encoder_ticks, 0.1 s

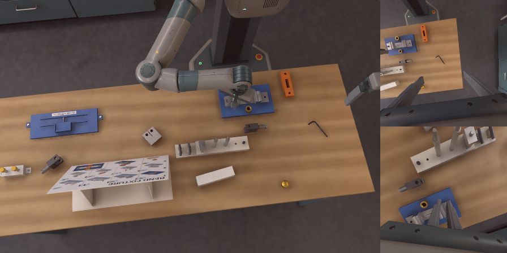R joints 76 39 -76 122 -96 100 113, 496 -158 93, -1 0 -100, -52 -86 1, 17. L joints 117 36 -95 81 -70 105 -133, 644 249 376, 0 0 -100, 0 100 0, 128. Torso joints 680. Base. Camera 1017 -410 1413, -32 4 -95, 12 99 0
2917,2486,1181,3441,959,3190,3338,17,3384,2456,972,2971,1255,3238,534,128,680,0,0,2048

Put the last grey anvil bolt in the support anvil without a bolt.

2937,2470,1176,3384,960,3184,2980,28,3384,2456,972,2972,1256,3238,535,128,680,0,0,2048
